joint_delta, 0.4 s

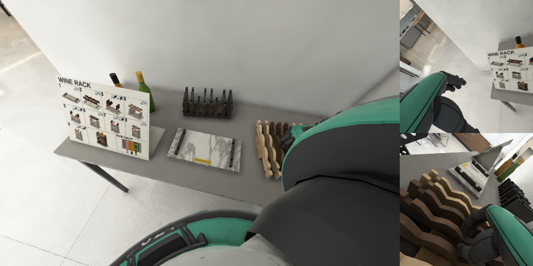R joints -21 44 43 65 91 -95 -108, 215 -575 38, 7 11 -99, 52 84 13, 19, tips 15 30 124, 24 64 125, 7 64 125, -10 40 66, -21 39 60. L joints 74 54 -19 99 62 -112 20, 484 356 517, 0 0 -100, -100 0 0, 96, tips 15 12 123, 21 -106 124, 4 -106 125, -13 -107 122, -28 -104 102. Torso joints 315. Base. Head -27 50. Camera 93 -35 603, 53 -29 -80, -45 -89 3

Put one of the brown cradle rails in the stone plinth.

R502500496496498502498489t500505500i500493500m500495500r500500499l501500500 B500500500 E501500
